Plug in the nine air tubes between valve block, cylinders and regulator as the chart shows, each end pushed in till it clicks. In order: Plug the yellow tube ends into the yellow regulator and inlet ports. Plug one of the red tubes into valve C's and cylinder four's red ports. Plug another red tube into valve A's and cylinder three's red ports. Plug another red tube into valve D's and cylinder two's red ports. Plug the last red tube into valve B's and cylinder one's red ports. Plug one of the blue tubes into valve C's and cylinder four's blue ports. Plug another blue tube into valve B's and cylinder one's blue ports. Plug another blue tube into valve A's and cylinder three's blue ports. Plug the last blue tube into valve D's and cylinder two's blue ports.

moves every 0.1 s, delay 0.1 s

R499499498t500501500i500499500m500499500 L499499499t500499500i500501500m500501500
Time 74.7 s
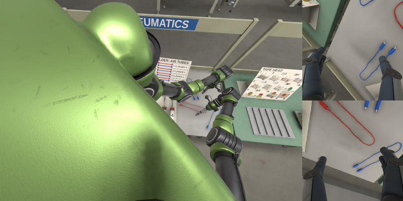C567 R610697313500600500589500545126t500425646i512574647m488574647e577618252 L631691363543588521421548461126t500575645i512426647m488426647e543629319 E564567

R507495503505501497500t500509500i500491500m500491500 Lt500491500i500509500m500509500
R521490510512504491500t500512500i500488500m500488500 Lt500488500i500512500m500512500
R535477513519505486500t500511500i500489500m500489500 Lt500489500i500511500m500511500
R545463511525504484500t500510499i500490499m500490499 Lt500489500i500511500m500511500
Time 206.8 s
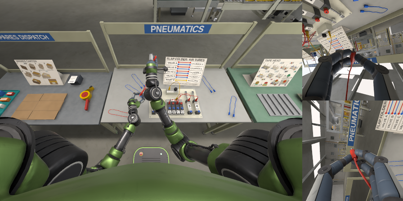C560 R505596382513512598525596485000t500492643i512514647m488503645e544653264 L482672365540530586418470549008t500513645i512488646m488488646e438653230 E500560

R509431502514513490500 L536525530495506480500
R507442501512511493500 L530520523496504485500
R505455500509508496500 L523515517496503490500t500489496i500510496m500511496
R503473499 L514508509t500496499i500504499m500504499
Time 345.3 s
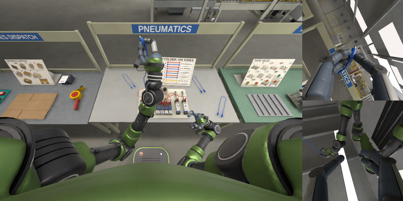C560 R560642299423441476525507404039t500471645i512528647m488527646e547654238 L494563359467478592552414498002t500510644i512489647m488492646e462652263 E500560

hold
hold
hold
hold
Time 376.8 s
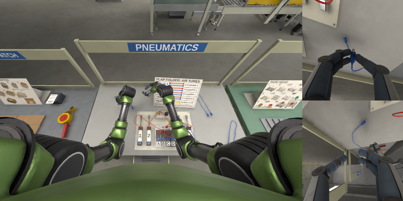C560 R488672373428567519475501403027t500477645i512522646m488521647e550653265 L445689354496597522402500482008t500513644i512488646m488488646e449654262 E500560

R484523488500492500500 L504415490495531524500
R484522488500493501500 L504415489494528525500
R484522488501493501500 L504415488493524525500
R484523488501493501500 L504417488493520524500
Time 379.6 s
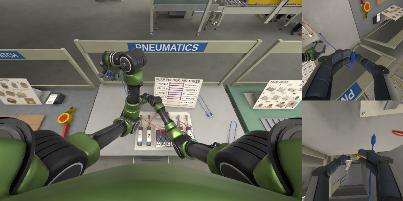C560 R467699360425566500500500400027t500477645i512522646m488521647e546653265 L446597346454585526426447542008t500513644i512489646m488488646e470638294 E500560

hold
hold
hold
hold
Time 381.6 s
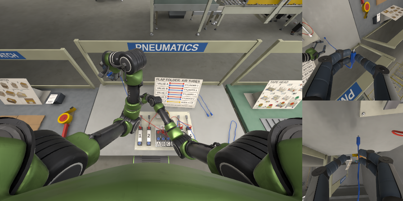C560 R467699360425566500500500400027t500477645i512522646m488521647e546653265 L446596346454585526426447542008t500513644i512489646m488488646e470638294 E500560

hold
hold
hold
hold
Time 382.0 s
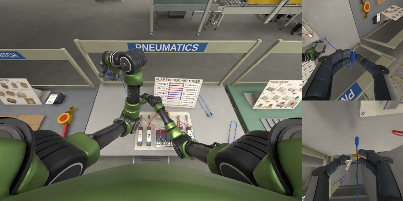C560 R467699360425566500500500400027t500477645i512522646m488521647e546653265 L446596346454585526426447542008t500513644i512489646m488488646e470638294 E500560

hold
hold
hold
hold
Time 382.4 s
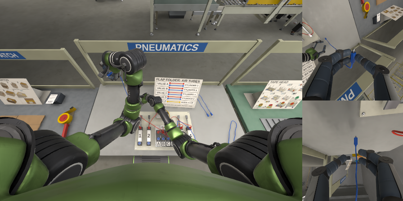C560 R467699360425566500500500400027t500477645i512522646m488521647e546653265 L446596346454585526426447542008t500513644i512489646m488488646e470638294 E500560

hold
hold
hold
hold
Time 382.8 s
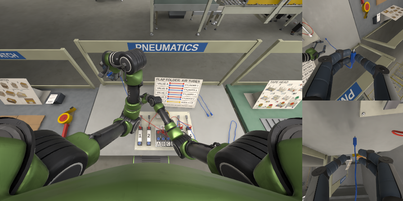C560 R467699360425566500500500400027t500477645i512522646m488521647e546653265 L446596346454585526426447542008t500513644i512489646m488488646e470638294 E500560

hold
Lt500488495i500514493m500513494
hold
hold
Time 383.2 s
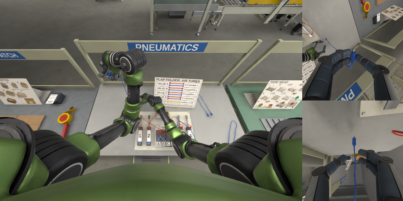C560 R467699360425566500500500400027t500477645i512522646m488521647e546653265 L446596346454585526426447542008t500513644i512489646m488488646e470638294 E500560

hold
hold
hold
hold
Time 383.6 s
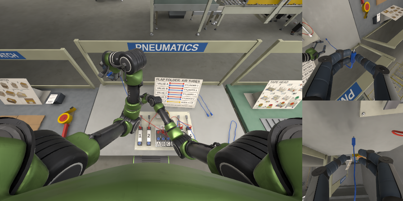C560 R467699360425566500500500400027t500477645i512522646m488521647e546653265 L446596346454585526426447542008t500514644i512489646m488489646e470638294 E500560

hold
R493514499497500500500
R485528500495501501500
R478535500494500502500
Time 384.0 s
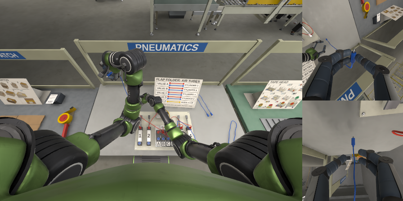C560 R466700360425566499500499400027t500477645i512522646m488521647e546652266 L446596346454585526426447542008t500514644i512489646m488489646e470638294 E500560

R477532499495500502500
R480523499
R485516498
R491508498500500499500
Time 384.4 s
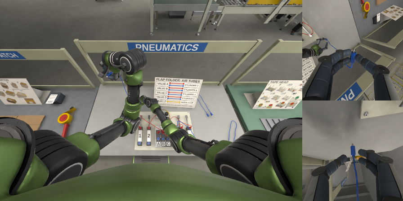C560 R460711360424565495500493400027t500477645i512522646m488521647e541650272 L446597346454585526426447542008t500514644i512489646m488489646e470638294 E500560

R495503498
hold
hold
hold
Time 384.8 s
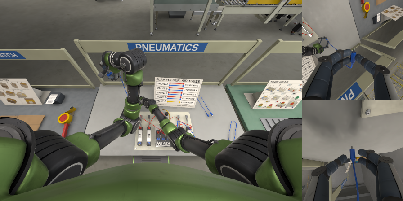C560 R456714360424565495500492400027t500477645i512522646m488521647e540649274 L446596346454585526426447542008t500514644i512489646m488489646e470638294 E500560

R498501498
R496502497t500504500i500496500m500496500
Rm500495500
R498500498501500500500t500504500i500496500m500495500
Rt500504500i500495500m500495500
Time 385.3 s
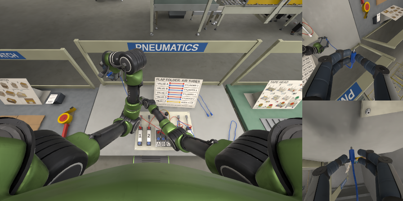C560 R455715360424565495500492400022t500480645i512519646m488519647e539649274 L446597346454585526426447542008t500514644i512489646m488489646e470638294 E500560

Rt500504500m500495500
Rt500504500i500496500m500495500
Rt500504500i500495500m500495500
Rt500504500m500495500
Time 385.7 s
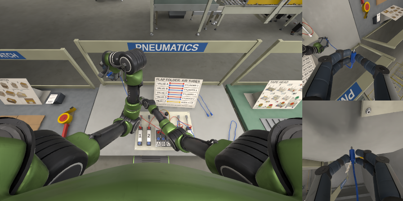C560 R455715360424565495500493400013t500484645i512515646m488513647e539649274 L446596346454585526426447542008t500514644i512489646m488489646e470638294 E500560

Rt500504500i500495500m500495500
Rt500499500i500501500m500494500
Rt500503499i500497499m500497499
Rt500510495i500492496m500493496
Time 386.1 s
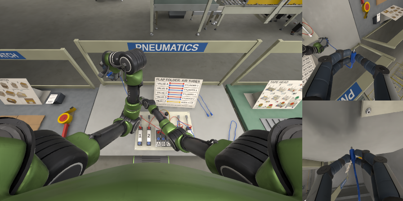C560 R455715360424565495500493400008t500486646i512512647m488509647e539649274 L446597346454585526426447542008t500514644i512489646m488489646e470638294 E500560

Rt500516493i500488495m500491495
Rt500511495i500490496m500494497
Ri500489496
Ri500487495
